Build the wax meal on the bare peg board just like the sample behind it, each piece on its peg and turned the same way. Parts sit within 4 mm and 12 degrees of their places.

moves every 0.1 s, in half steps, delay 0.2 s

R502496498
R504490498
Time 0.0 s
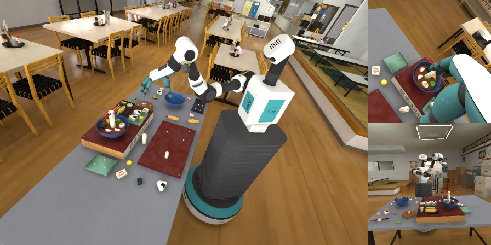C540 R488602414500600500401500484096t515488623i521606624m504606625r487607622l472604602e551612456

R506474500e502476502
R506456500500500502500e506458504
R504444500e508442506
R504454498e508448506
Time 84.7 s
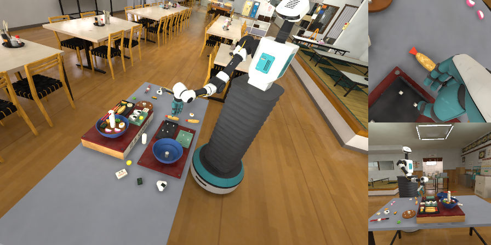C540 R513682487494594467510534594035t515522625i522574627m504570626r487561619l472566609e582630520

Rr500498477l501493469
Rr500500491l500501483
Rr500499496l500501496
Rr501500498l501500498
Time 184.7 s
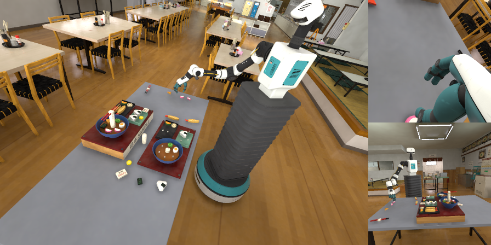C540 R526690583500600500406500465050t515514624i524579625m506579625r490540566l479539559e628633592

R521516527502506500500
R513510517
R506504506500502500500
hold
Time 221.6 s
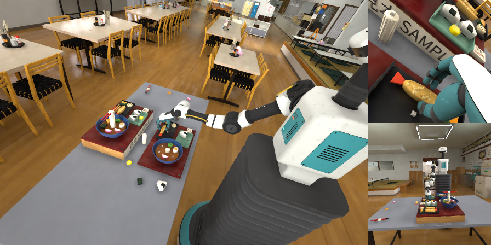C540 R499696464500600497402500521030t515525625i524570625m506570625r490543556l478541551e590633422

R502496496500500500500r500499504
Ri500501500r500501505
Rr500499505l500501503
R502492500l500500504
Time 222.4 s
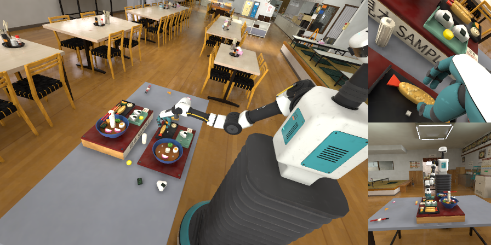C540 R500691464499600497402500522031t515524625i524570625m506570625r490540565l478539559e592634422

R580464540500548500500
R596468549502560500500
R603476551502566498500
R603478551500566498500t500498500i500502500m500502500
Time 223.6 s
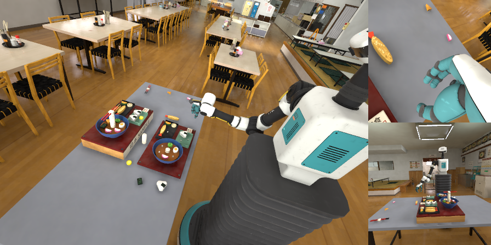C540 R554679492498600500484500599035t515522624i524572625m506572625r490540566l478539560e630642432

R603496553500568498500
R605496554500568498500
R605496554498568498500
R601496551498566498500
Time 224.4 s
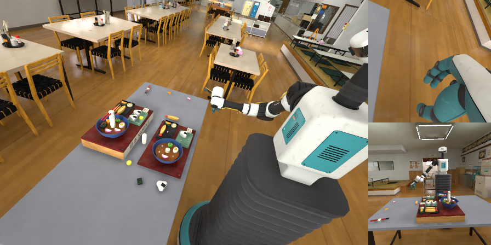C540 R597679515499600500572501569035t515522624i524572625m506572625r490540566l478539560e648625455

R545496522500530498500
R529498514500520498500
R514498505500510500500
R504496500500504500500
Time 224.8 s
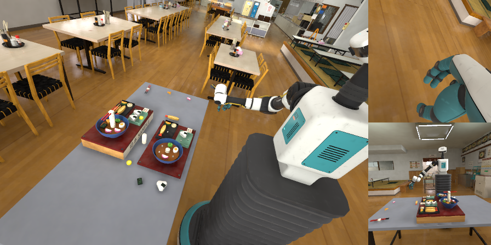C540 R607679519500600500585500552035t515522624i524572625m506572625r490540566l478539560e651620459

hold
hold
hold
hold
hold
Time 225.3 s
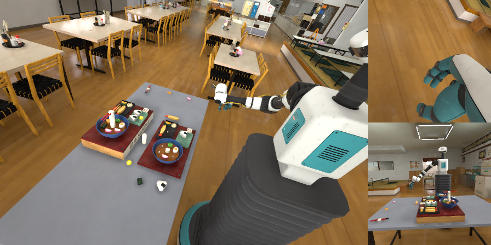C540 R608679520500600500587500549035t515522624i524572625m506572625r490540566l478539560e651619459

hold
R498496498
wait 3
B501501501
B503505508
B507510520
B512517532
B517524543
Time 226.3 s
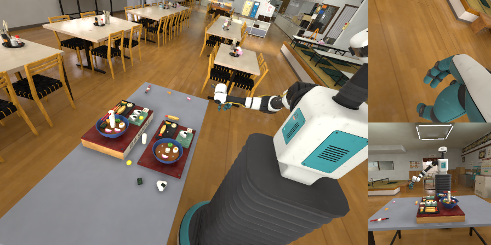C540 R604680519500600500586500551035t515522624i524572625m506572625r490540566l478539560e646619458

B520530553
B523534563
B525538570
B527542576
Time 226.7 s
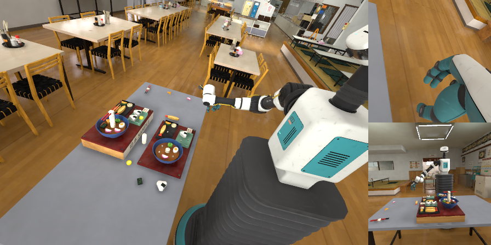C540 R578679509500600500580500560035t515522624i524572625m506572625r490540566l478539560e628619454

B528545580
R500496496 B529546582
B530546583
B529545581
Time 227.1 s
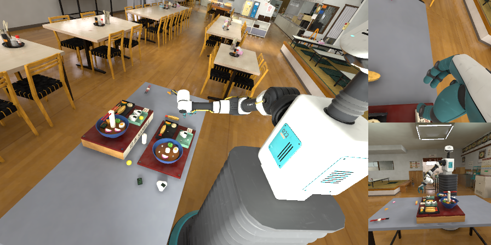C540 R532679482500600500566500575035t515522624i524572625m506572625r490540566l478539560e592619438

B527543577
B525540572
B523536565
B520530555
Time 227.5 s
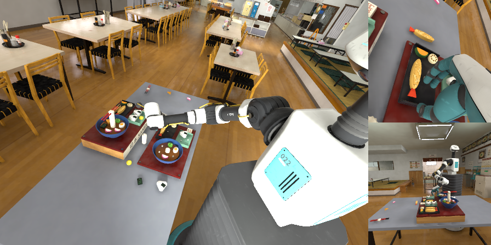C540 R484680435500600500544500590035t515522624i524572625m506572625r490540566l478539560e551619406

B517525546
B513518535
B509512523
B504506511
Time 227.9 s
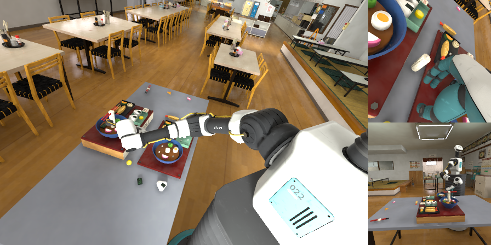C540 R464679406500600500531500595035t515522624i524572625m506572625r490540566l478539560e537619390

hold
hold
hold
hold
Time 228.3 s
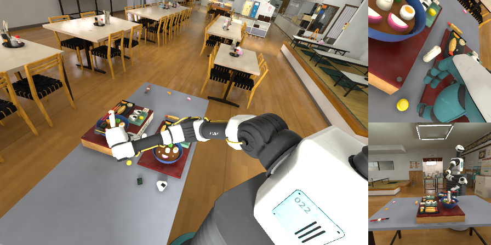C540 R459680397500600500527500596035t515522624i524572625m506572625r490540566l478539560e532619384

hold
R500510494500498500500
R500526494500496500500
R500548494500492500500
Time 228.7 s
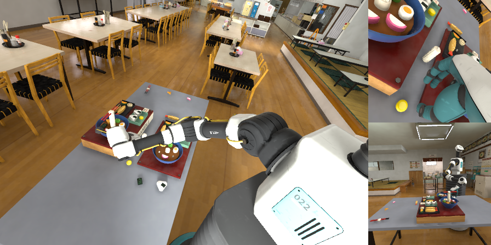C540 R459679397500600500527500596035t515522624i524572625m506572625r490540566l478539560e532620383

R498562492500490500500
R501576490502490500500
R501578488502490502500
R501570490500492502500
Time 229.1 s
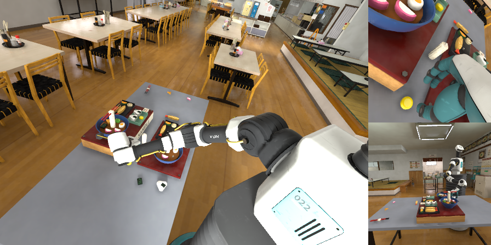C540 R459690396501600500522500598035t515522624i524572625m506572625r490540566l478539560e533628375

R500554494500494502500
R500534496
R502522498
hold
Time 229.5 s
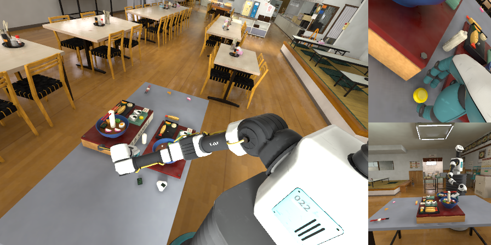C540 R459704395500600500517500599035t515522624i524572625m506572625r490540566l478539560e533633367

hold
hold
R502496498t500506500i500496500m500495500
hold
Ri500496500m500495500
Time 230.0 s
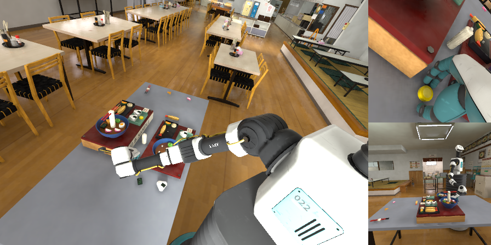C540 R459706395500600500517500599035t515522624i524572625m506572625r490540566l478539560e533633366

Rt500505500i500496500m500495500
Rt500504500i500496500m500495500
Rt499500500i500496500m500498500
Rt500504499i500499500m500498499
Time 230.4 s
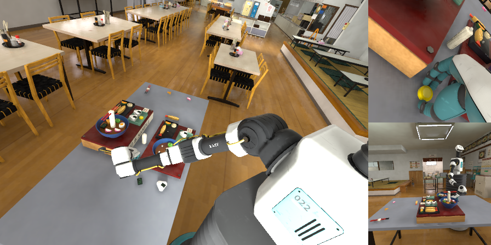C540 R459706395500600500517500599025t515528625i524568625m506567625r490540566l478539560e533633366

Rt501511497i499497499m500496498r500500498l501500498
Rt502518495i499495498m500493497r500500497
Rt501518495i499493498m500492497l501500497
Rt501517495i499491498m500491497r500500497l501500497
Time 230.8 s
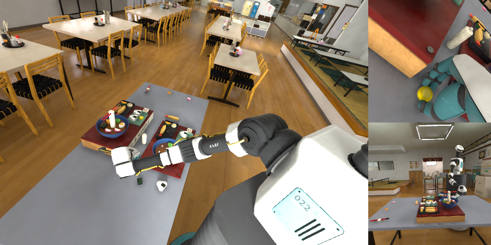C540 R459706395500600500517500599022t515528625i524566625m506565625r490540566l478539560e533633366

R500494498r500500497
R500486498l500500498
R500472498r500500497l500500498
R500454494500498500500
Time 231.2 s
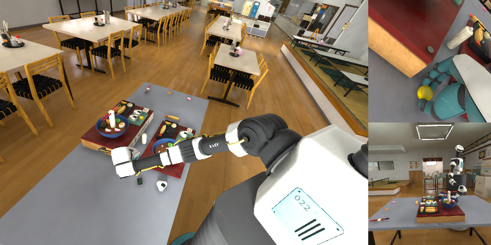C540 R459706395500600500517500599020t516530624i524566625m507565625r490540562l479539556e533633366

R497438490500494500500r500501497l500501498
R489424479500484498500
R482416469500474498500
R476418457500466500500r499501498l500501498
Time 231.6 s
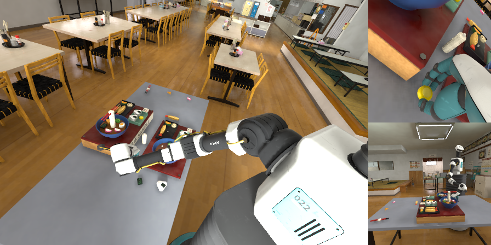C540 R458698394499600500515500599020t516530624i524566625m507565625r490540559l479540554e534631371

R475428449500462500500
R473444450500464500500
R474456455500466500500r500502499l500501499
R480470465500474500500
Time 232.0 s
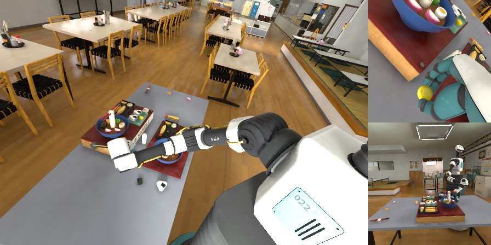C540 R453682385500600500490500600020t516530624i524566625m507565625r490541556l478541551e535627377

R485478473500480500500
R493488484500488500500
hold
hold
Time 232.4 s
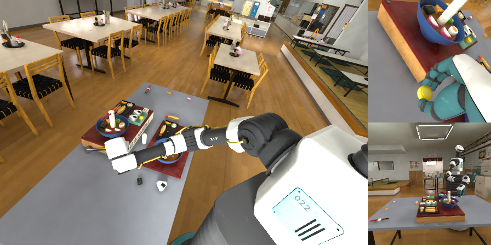C540 R449676379500600500474500596020t516530624i524566625m507565625r490543556l478542551e535627377

hold
R500496498 B500500498
B500500489
B500500477
B499500465
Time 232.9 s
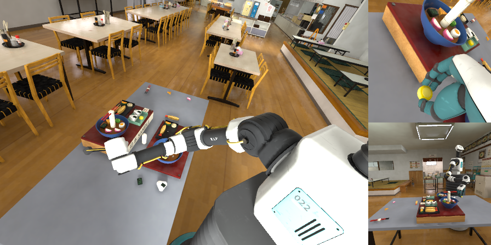C540 R449676379500600500473500596020t516530624i524566625m507565625r490543556l478542551e536627377

B499500454
B499500443
B499500435
B499501426
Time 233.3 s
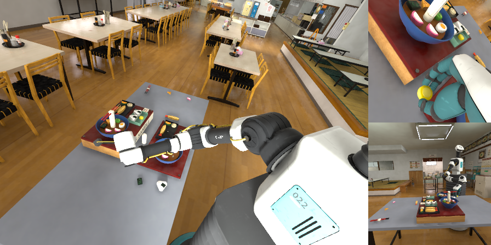C540 R458676391500600500482500598020t516530624i524566625m507565625r490543556l478542551e543627382

B499501423
B499500420
B499500417
B499500419
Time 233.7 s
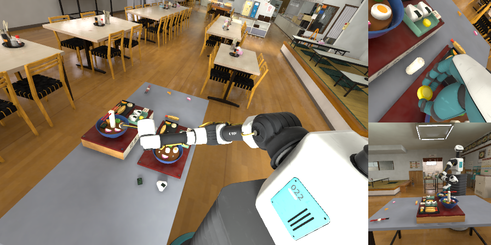C540 R485676419500600500505500600020t516530624i524566625m507565625r490543556l478542551e569627391

B499501422
B499500427
B499500433
B499500443
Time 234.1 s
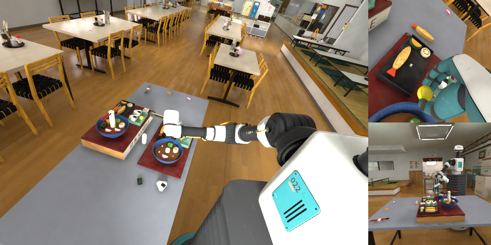C540 R518676439500600500528500596020t516530624i524566625m507565625r490543556l478542551e592627393

B499501453
B499500464
B499500476
B500500489
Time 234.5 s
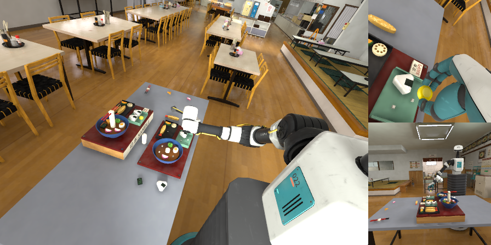C540 R540676448500600500541500591020t516530624i524566625m507565625r490543556l478542551e605627392

hold
hold
hold
hold
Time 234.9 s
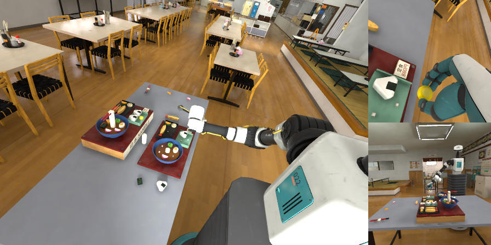C540 R548676450500600500545500589020t516530624i524566625m507565625r490543556l478542551e610627391

hold
R496506496500496500500
R492516494500492500500
R488532491500488500500
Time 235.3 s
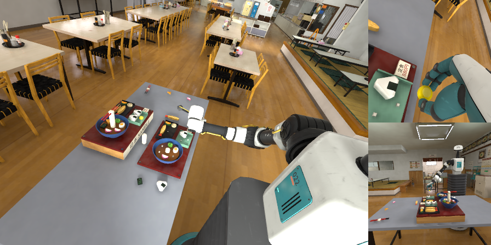C540 R547676450500600500545500589020t516530624i524566625m507565625r490543556l478542551e609627391

R486542491502486500500
R484552491502484500500
R484554491502484502500
R488550491500488502500
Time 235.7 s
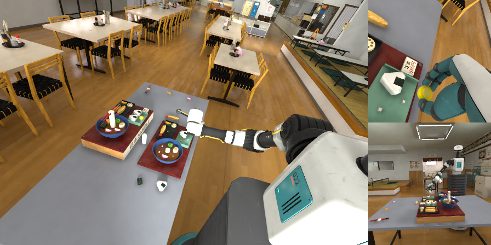C540 R545684449500600501537499593020t516530624i524566625m507565625r490543556l478542551e607632385

R492540494500492500500
R496524498
R498514498
hold
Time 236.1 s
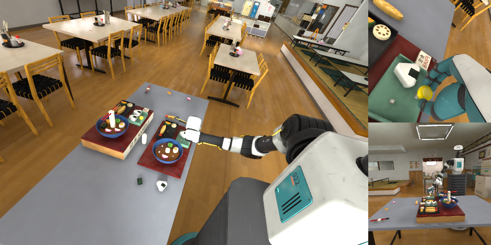C540 R543693448500600500530500595020t516530624i524566625m507565625r490543556l478542551e604636381

hold
hold
R502498500
R502502500
R502506500
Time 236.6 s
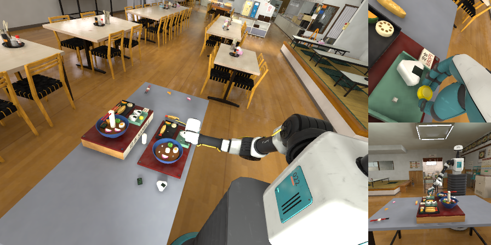C540 R543695448500600501530500595020t516530624i524566625m507565625r490543556l478542551e604636380

R500508498
R500508498
R500510498
R498510498
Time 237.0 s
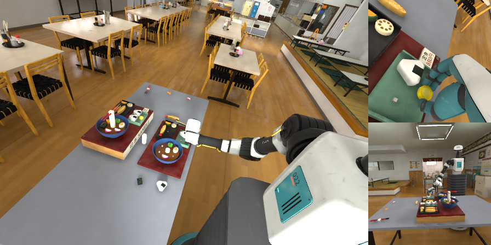C540 R543697448500600501530500595020t516530624i524566625m507565625r490543556l478542551e604636380

R498510498
R500508498
R500504498
hold
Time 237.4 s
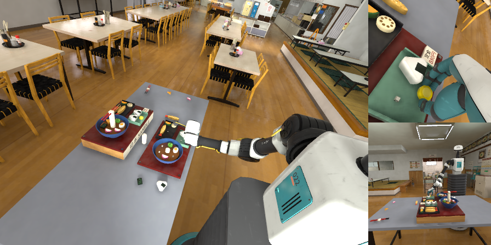C540 R543699448500600501530499595020t516530624i524566625m507565625r490543556l478542551e603637379

hold
R500498498t501509498i499495499m500496499
R500494498t500501500i500499500m500499500
R500490498t500498500i500502500m500502500
R500484498t500496500i500504500m500504500
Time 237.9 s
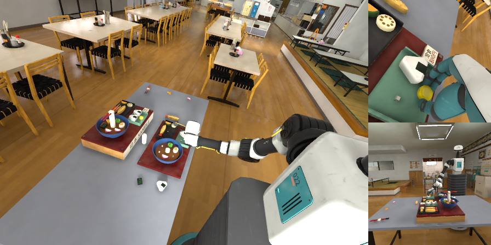C540 R543699448500600501530499595021t516529624i524566626m507565625r490543556l478542551e603637379

R500472498t500494500i500506500m500506500r500499502l500499501
R502462498m500505500r500498504l500498504
R500470498i500501500r500497505l501497504
Rr500499506l501498505
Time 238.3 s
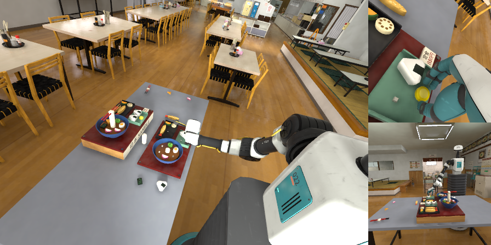C540 R543695448499600501530499595032t516523625i524572626m507571626r490542557l478541552e605636381

R498496498l501500503
Rm500499500r500500504l500500503
Rl500500503
Rr500500502l500500502
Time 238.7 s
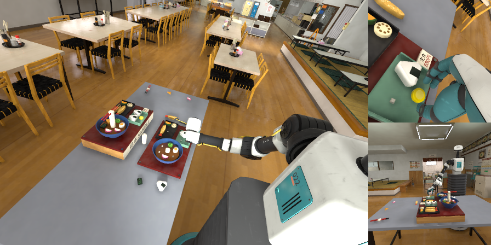C540 R543694448500600501530499595034t515522625i524571626m507572626r490541563l479539557e605635381

Rt500501500r500500502
R500492498500504500500l501500501
R500488500500508500500t500502500i500498500m500499500
R500482500500514500500t500506499i500496499m500497499r500500499l501500500
R502478500500518500500t499502500i500498500m500499500r500499500
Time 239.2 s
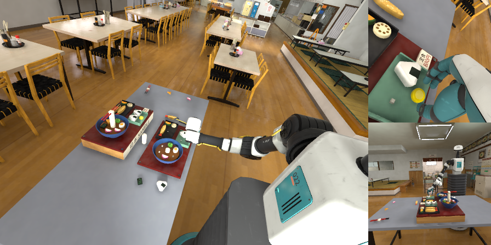C540 R543693448500600501532500595032t516523625i524571626m507570625r490540566l479539559e605635382

R502476498500520500500m500499500r500499500
R502476498500518500500r500500501
R500480500500514500500t500499500
R500484500500510500500r500501500
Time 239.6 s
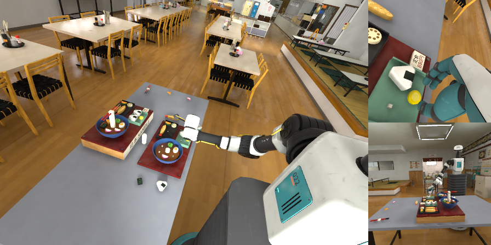C540 R544689448499600501544500590028t515525625i524569626m507569625r490540566l479539559e602635383

R500490498500506500500
R500494498
hold
hold
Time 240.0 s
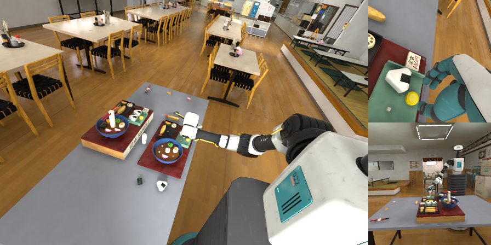C540 R544687448499600501548500588029t515525625i524569626m507569625r490540566l479539559e601634383

hold
B500497500
B499493501
B498490502
B498487503
B498483504
